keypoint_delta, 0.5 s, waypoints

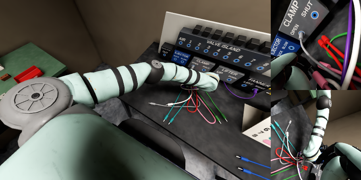R 396 248 78, 24 94 25, -72 0 70, 13, tips 14 22 90, 14 58 91, 5 36 62. L 314 533 347, -20 98 8, -18 4 -98, 10, tips 15 -22 91, 15 -55 91, 5 -36 62. Base. Head 30 56. Camera 539, -4 87 49, 100 5 0

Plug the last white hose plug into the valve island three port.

R500500501497500502504500496t500500500i500500500m500500500 L498505498500501498502500507t499500501i500500500m500500499 B500500500
